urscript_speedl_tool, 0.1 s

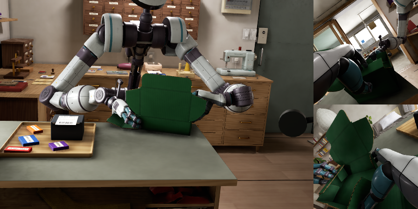R -28 462 1576, 92 37 -10, -11 -1 -99, 119, tips 19 -44 131, 30 158 131, 6 153 138. L 166 421 1553, -65 76 -2, 76 65 2, 54, tips 20 -20 153, 30 -94 154, 6 -95 155. Base. Camera 1361, 1 24 97, 100 -6 0

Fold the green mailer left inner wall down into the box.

speedl(in_tool([-0.003, 0.004, -0.006, 0.00, 0.00, 0.00]), a=5) # right
rq_move(0) # right
set_thumb([0.000, 0.000, 0.000]) # right
set_index([0.000, 0.000, 0.000]) # right
set_middle([0.000, 0.000, 0.000]) # right
speedl(in_tool([-0.002, 0.005, -0.007, 0.00, 0.00, 0.00]), a=5) # left
rq_move(151) # left
set_thumb([0.000, 0.000, 0.000]) # left
set_index([0.000, 0.000, 0.000]) # left
set_middle([0.000, 0.000, 0.000]) # left
set_base([0.000, 0.000, 0.00])
